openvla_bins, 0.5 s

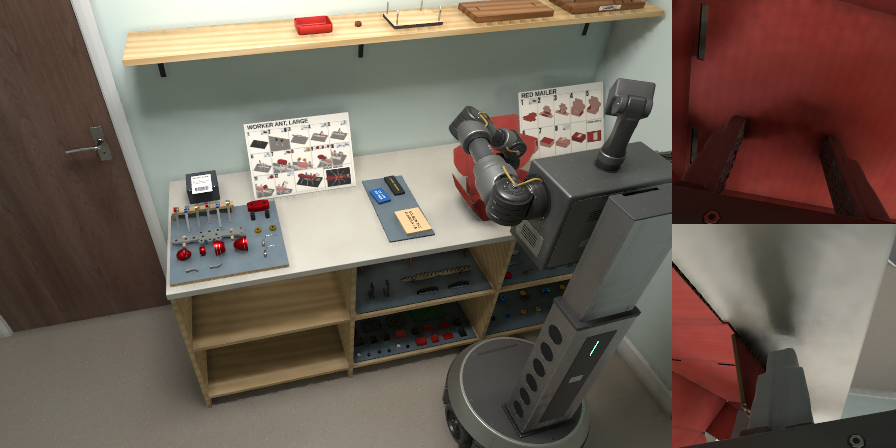R 875 -51 1882, -63 51 59, 21 84 -49, 0. L 622 -72 1925, 0 75 66, 97 -16 18, 59. Base. Camera 2037, 0 -75 -66

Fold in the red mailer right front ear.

123 129 129 128 128 128 0 128 128 128 128 128 128 138 128 128 128
